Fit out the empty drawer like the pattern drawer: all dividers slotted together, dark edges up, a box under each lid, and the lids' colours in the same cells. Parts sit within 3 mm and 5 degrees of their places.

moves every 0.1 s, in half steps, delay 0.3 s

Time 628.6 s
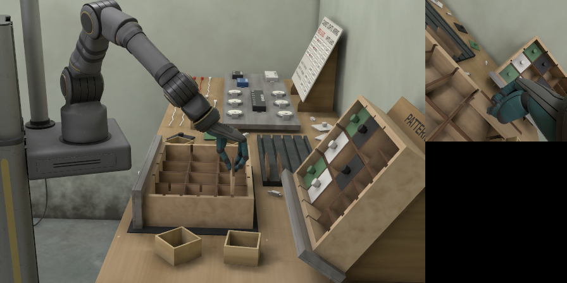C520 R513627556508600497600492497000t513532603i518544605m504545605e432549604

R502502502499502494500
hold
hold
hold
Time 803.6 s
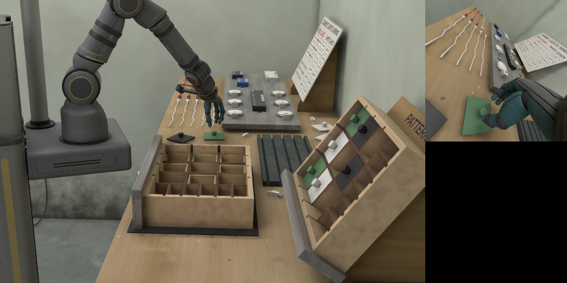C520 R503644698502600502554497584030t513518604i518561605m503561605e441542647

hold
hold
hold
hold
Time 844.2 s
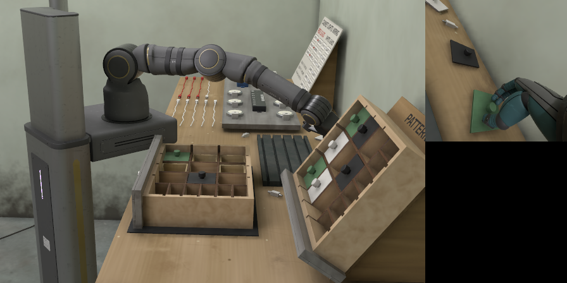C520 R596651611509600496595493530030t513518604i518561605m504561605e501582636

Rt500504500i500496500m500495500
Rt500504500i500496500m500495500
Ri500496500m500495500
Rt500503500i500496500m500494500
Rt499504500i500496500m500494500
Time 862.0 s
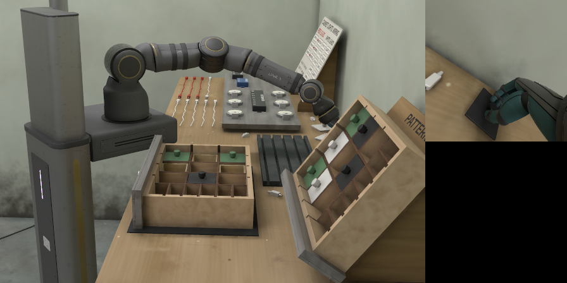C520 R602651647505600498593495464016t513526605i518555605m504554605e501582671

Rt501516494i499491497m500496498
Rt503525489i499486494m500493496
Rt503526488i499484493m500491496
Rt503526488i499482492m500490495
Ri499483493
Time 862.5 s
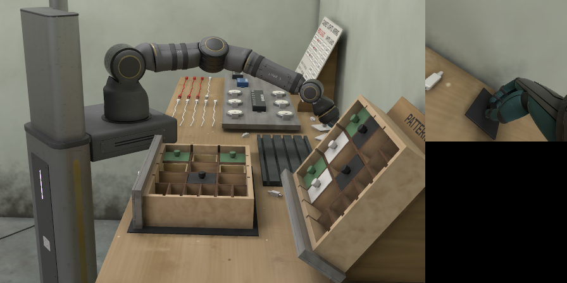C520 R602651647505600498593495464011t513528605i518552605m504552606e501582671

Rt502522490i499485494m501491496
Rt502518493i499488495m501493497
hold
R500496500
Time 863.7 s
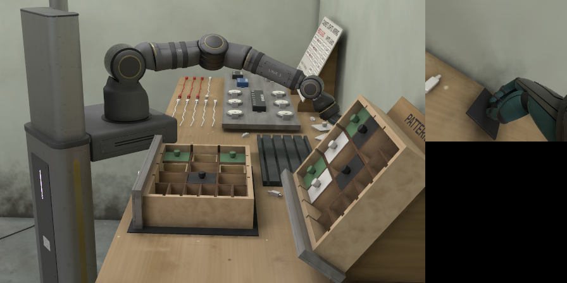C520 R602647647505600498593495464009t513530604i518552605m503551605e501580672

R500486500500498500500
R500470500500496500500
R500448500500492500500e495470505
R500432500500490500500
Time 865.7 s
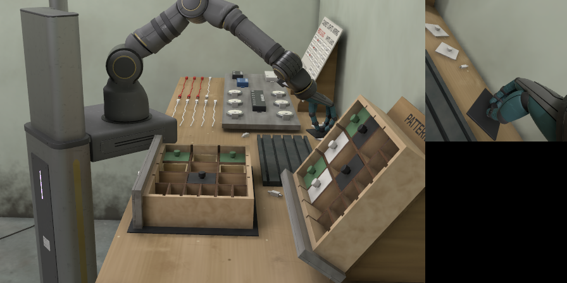C520 R577626632505600502597495525008t512530604i517551605m502551605e489545654

R439498464502464500500
R441500464502464500500
R441498464500466502500
R441500464500466502500
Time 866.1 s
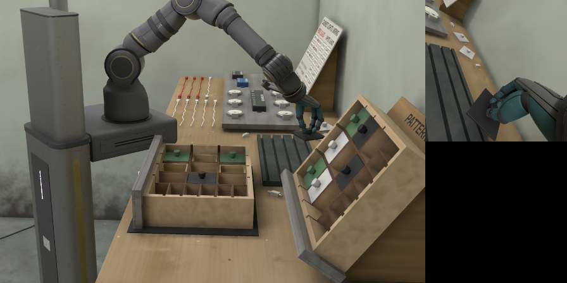C520 R566626625505600503590495544008t512530604i517550605m502551605e486542648

R439498464500466502500
R441500464502464500500
R441500464502464500500e502506476
R441500464502464502500
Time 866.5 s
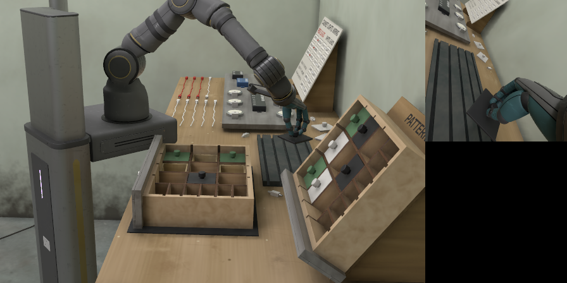C520 R556626619504600504579495562008t512530604i516550605m502551605e484541643

R441500464500466502500t502523490i500486494
R441500464500466502500t502525489i500484493m502489495
R439500462500466500500
R439498462502464500500t502523490i501486494m502490495
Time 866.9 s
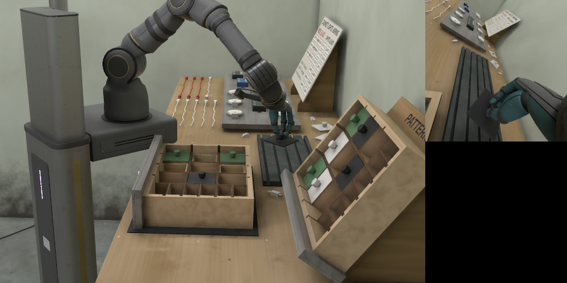C520 R546626613502600505564494577008t512530604i516550605m502551605e484541638

R441498464502464502500t501518493i501490496m501492496
R441500464500466502500
R441500464500466502500
R441500464500466500500t502518493
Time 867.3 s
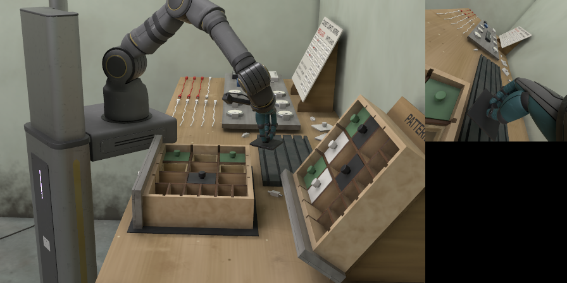C520 R535626606502600506546494588008t511529604i518550605m503552605e483542634

R441500464502464500500
R443500464500466502500
R445504467500468502500
R452508470500470502500m501490496
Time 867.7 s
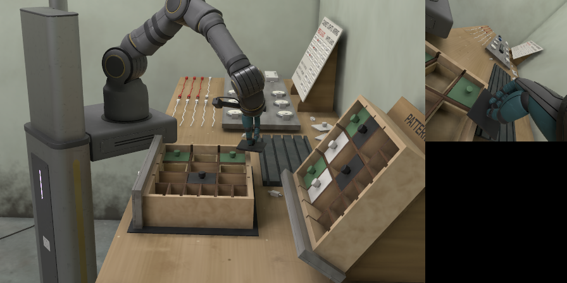C520 R525626600500600506528494596009t511529604i518550605m503552605e483544629

R465520480500478500500
R480528489500486500500
R490526496e511516498
R496516499
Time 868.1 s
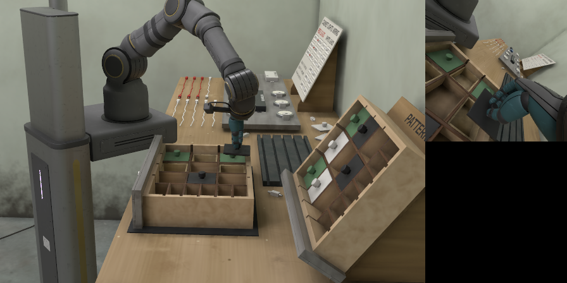C520 R515627594498600506509494599009t511529604i518550605m503552605e482546625

hold
hold
Rt503518494
R502500502
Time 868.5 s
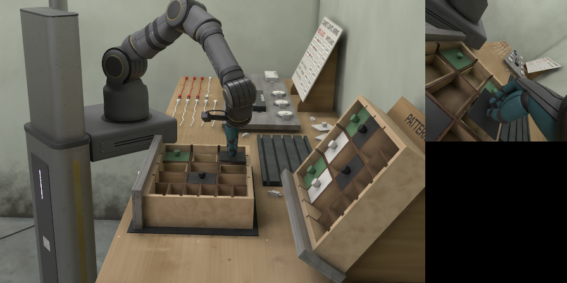C520 R513631593498600506505494600009t511529604i518550605m503552606e483548624

hold
hold
hold
hold
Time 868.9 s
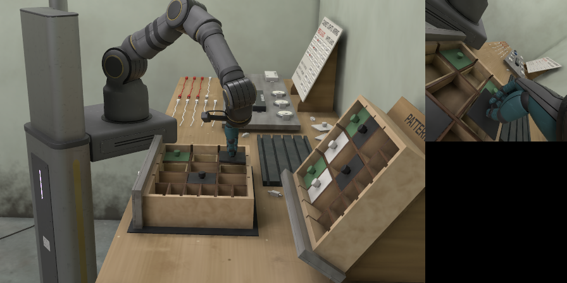C520 R513631593498600506505494600009t512529605i518549605m503552605e484549624

R500500500498502498500
R498500500499504496500
R498500502497504493500t503519493
R498500502497504491500
R500504502
R500506502
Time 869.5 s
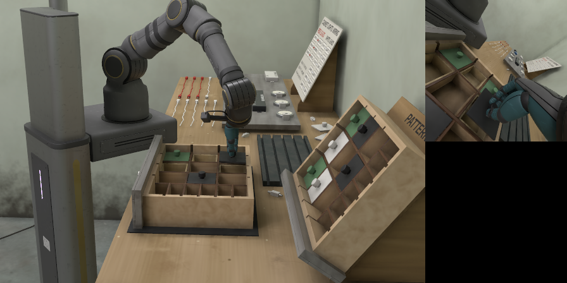C520 R513631593499600505506495600009t512529605i518549605m503552605e483548624

R502508500
R502508502
R502510502
R500512502
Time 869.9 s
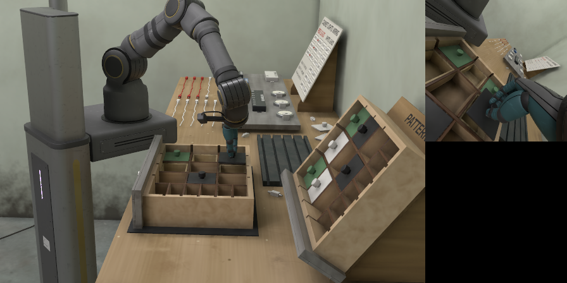C520 R513632593503600504507495600009t512529605i518549605m503552605e482547625

R500514500
R502514500
R502514500
R502512502
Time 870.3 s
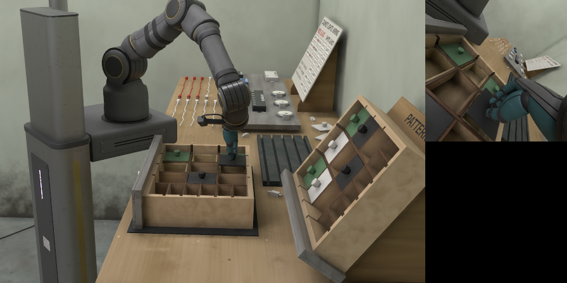C520 R513633593503600504507495600009t512529605i518549605m503552605e483548624

R502512500
R502512500
hold
R502504502
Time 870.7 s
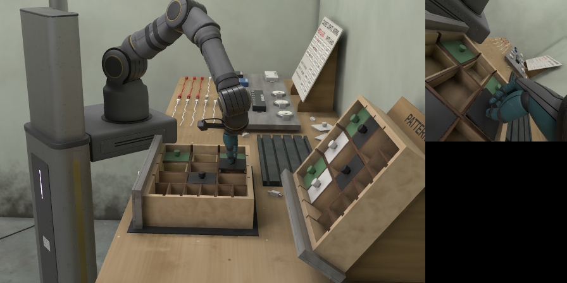C520 R513636593503600504507495600009t512529605i518549605m503552605e483549624

hold
hold
hold
R502500502498500500500
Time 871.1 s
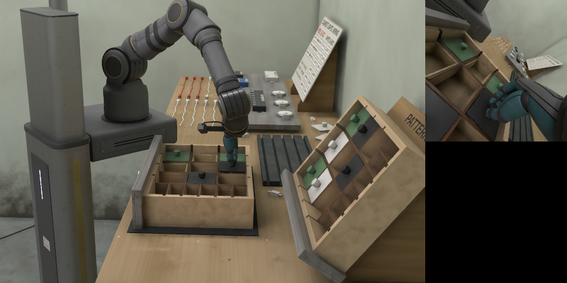C520 R513638593503600504507495600009t512529605i518549605m503552605e484550623

R502500502496498499500
R501502504494496499500
hold
R502502502
R502502502t503519492i499492497
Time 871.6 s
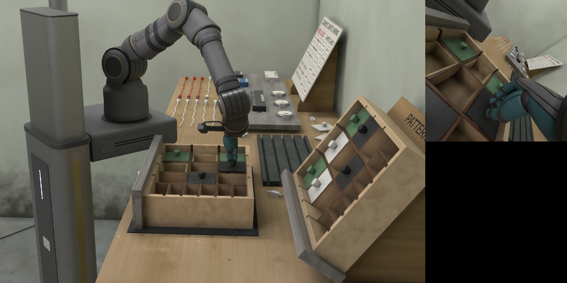C520 R513638593503600503507496600009t512529605i518549605m503552605e484549624

hold
R502504502
hold
R502504500
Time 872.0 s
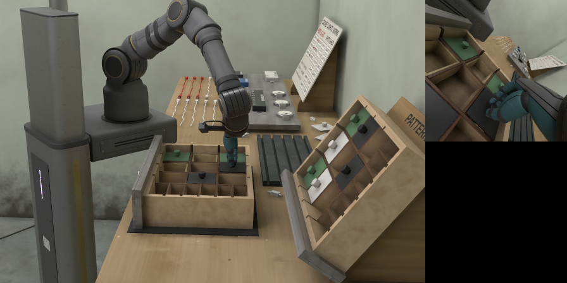C520 R514638593504600502505498600009t512529605i518549605m503552605e484549624

R500504500t503520492i499490497m501490495
Rt504522491i499489496m501489495
Rt504525489i499487495m500488494
R502502502t504522491i499489496m500489495
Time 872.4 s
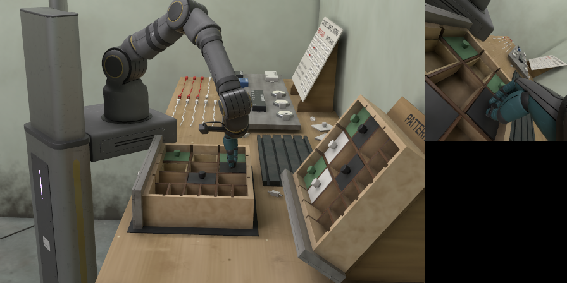C520 R514639593504600502505498600009t512529604i518550605m503552605e484549624

Rt504525489i499487495m500488494
R502502502t502525488
hold
R502500500t497520490i500488495m502488494
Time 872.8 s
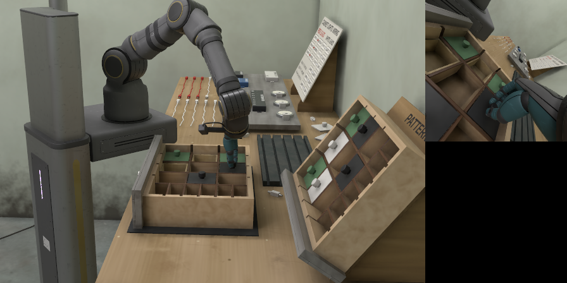C520 R513639593504600502505498600007t514530604i517549605m503551605e484550624

Rt496514492i500488494m502492497
Rt496514493
hold
Ri499487494
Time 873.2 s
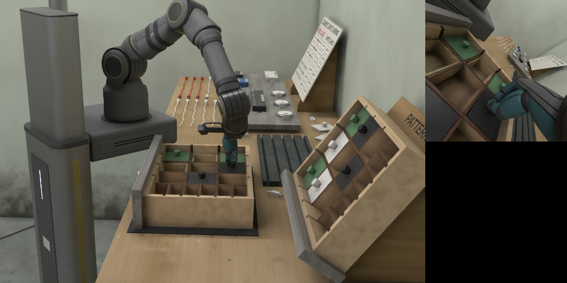C520 R513639594503600502505498600000t520541600i517547604m503549604e484550624

hold
Ri500503501m500504500
Ri500508501m501507499
hold
Ri500507500m501507498
Ri500507500m500508499
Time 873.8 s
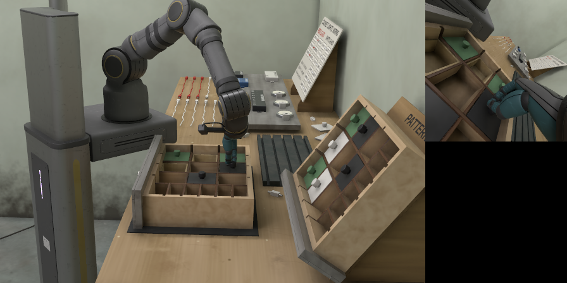C520 R513639593503600502505498600000t520542600i518548604m504551605e484549624

Rm499506501
Rm499503502
Rm499500502
hold
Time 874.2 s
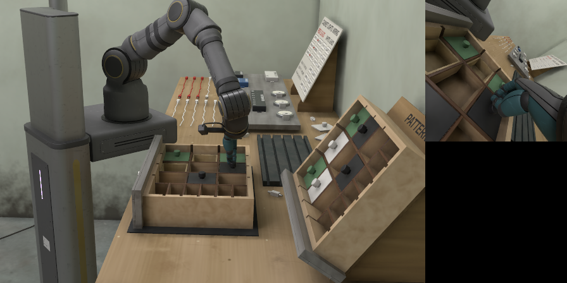C520 R513639593504600502505498600000t517553595i518560605m505560603e484550624

hold
R502492502
R502486502
R500478500
R500476500
R500474500
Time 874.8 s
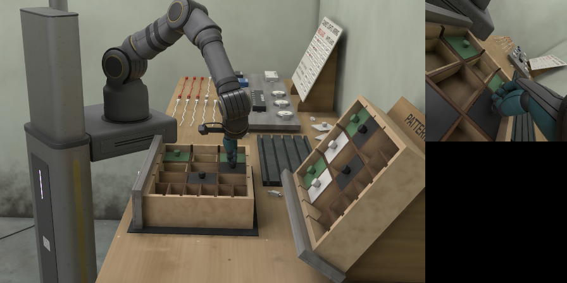C520 R513639593504600502505498600000t516555593i518562605m504562605e484549624

R502476502
R502482502
hold
hold
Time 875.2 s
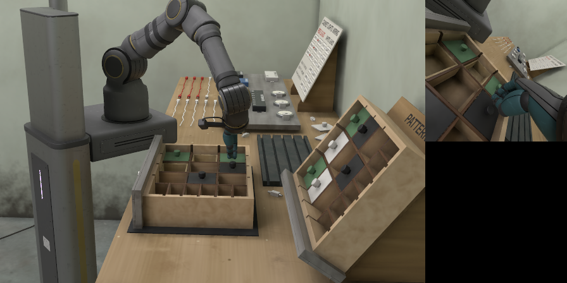C520 R513635593504600502505498600000t516555593i518562605m504562605e483548625

hold
R502490502500506500500t498484507i500495500m500496500
R505482507500514500500t496463511i500498500m500498500
R520478526502522500500i500499500
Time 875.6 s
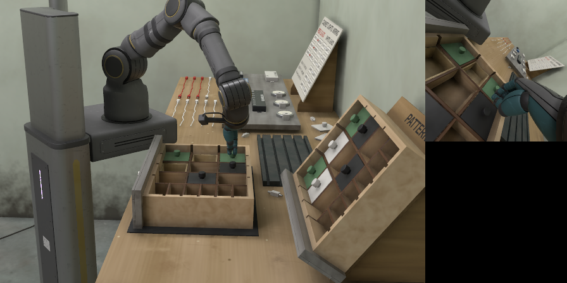C520 R513633593504600502505498600000t516555593i518562605m504562605e482547625

R537484546502528500500
R556492568502530500500
R566500580500532500500t500497500
R571504586502532500500
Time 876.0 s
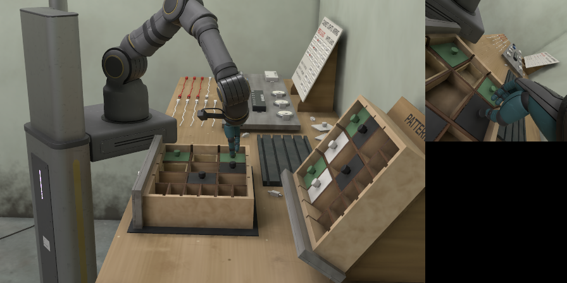C520 R515630595504600502514498599024t513524604i518560605m504560605e481545627

R573506589502532500500
R573506589502530500500
R573506589500530498500e505488545
R573506589500532498500
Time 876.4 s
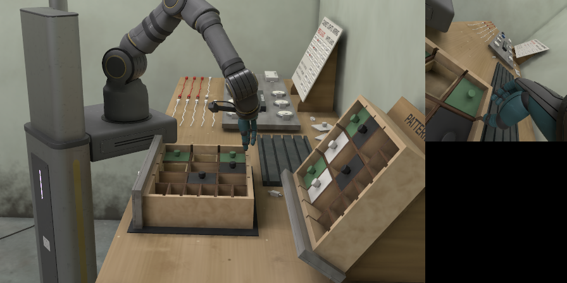C520 R526630608503600502532497595029t512518604i518560605m504560605e481541633

R571506588500532498500
R571506588502532500500
R571506588502530500500
R573506589502532498500
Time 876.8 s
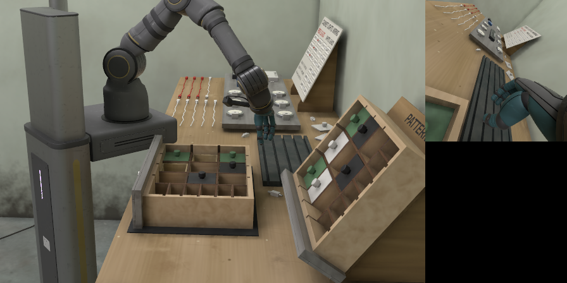C520 R539632623504600501549497587029t512518604i518560605m504560605e482539640

R573506589500532498500
R571506588500532498500
R571506588500530498500
R571508588500530498500
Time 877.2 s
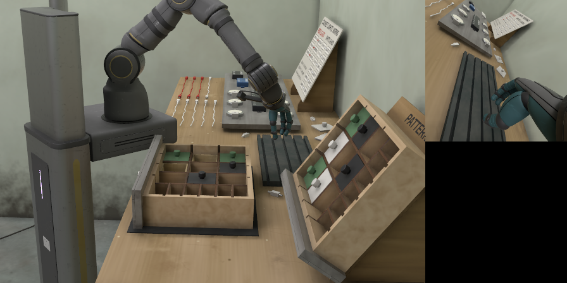C520 R551633639504600502564496576029t512518604i518560605m504560605e483538647

R573508589502532498500
R573506589502532498500
R575506589500532500500e519530556
R575504587500532500500
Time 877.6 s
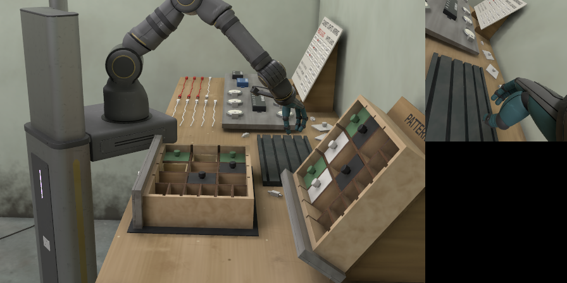C520 R563634654505600501577496563029t512518604i518560605m504560605e484540654

R575506587500532498500
R573506587500530498500
R573508587500530498500
R575506587500532498500
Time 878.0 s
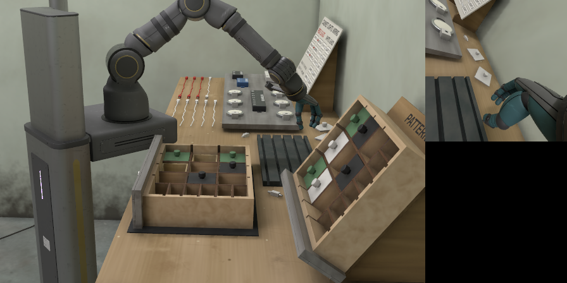C520 R576635669504600501588496547029t512518604i518560605m504560605e488545662

R575506585500532498500
R570512580500528498500
R560522570500524498500
R539534549500516498500
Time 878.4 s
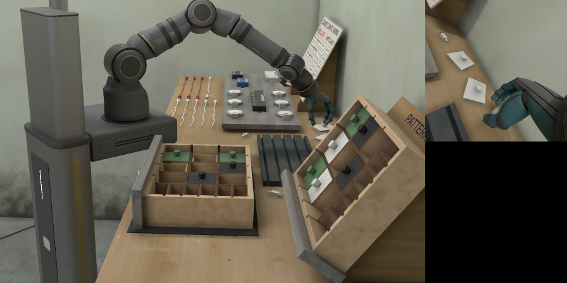C520 R588637684505600501595495530029t512518604i518560605m504560605e492555674

R520542528
R509538509
R504526501
R502514498
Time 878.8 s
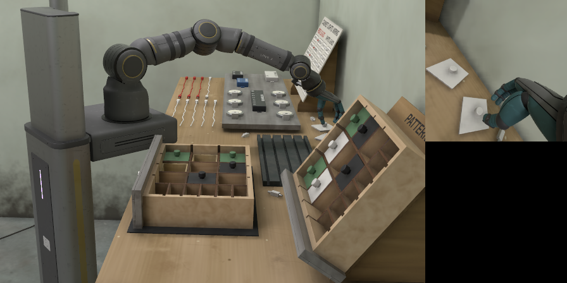C520 R598641695505600501598495517029t512518604i518560605m504560605e495571683

hold
hold
R498500500
hold
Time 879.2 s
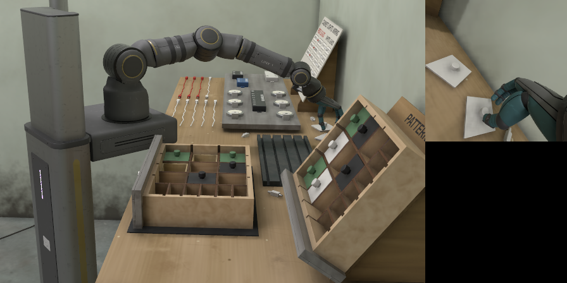C520 R598645695506600501598494516029t512518604i518560605m504560605e496576682

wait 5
R500500498
hold
hold
R498504498500502500500
R498510500498502500500
R498516500
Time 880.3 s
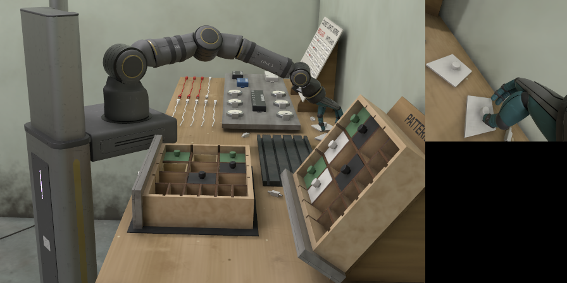C520 R598645695506600501598494517029t512518604i518560605m504560605e496576682

R498518500
R498518498
R498518498
R500512500
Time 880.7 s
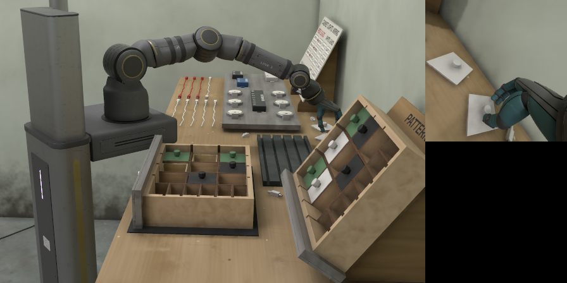C520 R598647695506600500599494516029t512518604i518560605m504560605e496577683

hold
hold
R500500500
hold
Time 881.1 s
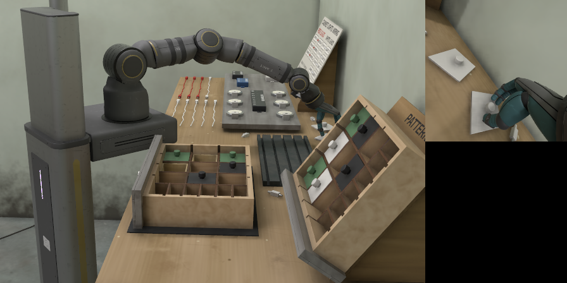C520 R598650695506600500599494516029t512518604i518560605m504560605e496578683

hold
Rt500505500i500495500m500495500
hold
Ri500495500m500495500
Rt500504500i500494500m500495500
Rt500503500i500495500m500495500
Rt500503500i500494500m500495500
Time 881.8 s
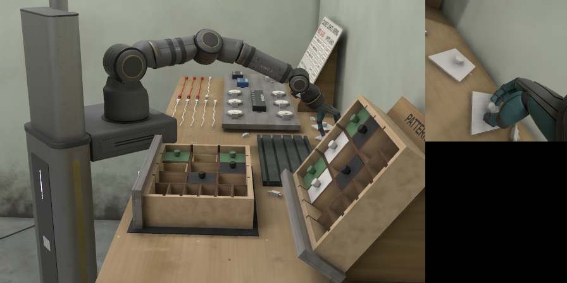C520 R598650695506600500599494516023t512521604i518557605m504557605e496578683

Rt500504500i500494500m500495500
Rt500499500i500499500m500495500
Rm500497500
Rt501508498i499493498m500498499
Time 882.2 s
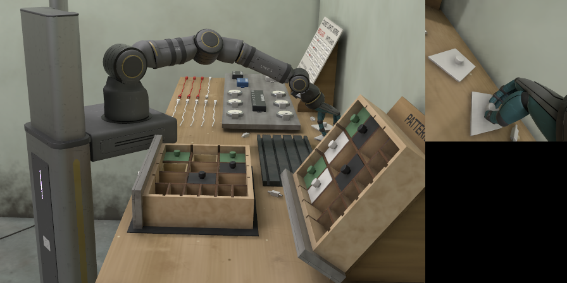C520 R598650695506600500599494516014t513525604i518552606m504551605e496578683

Rt502517495i499488496m500497498
hold
Rm500496498
Rt501515495i499489496
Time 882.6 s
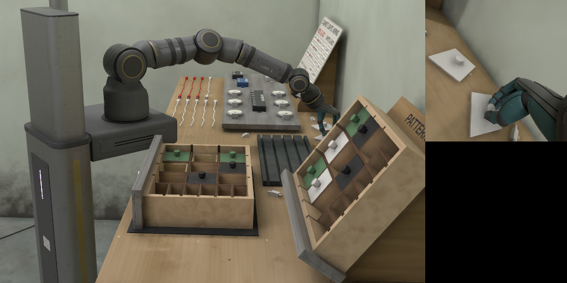C520 R598650695506600500599494516011t513525604i518549606m504548606e496578683

R500496500t501516495i499488496
R500490500
R500482500t502517495m500495498
R500474500i499488495
R500474498i499487495
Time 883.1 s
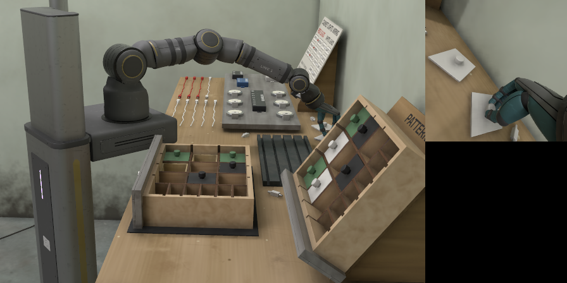C520 R598650695506600500599494516010t512526604i518549606m504548605e496578683

Rt503518494
hold
R500496500m501495497
R500498500t503519493i499486494
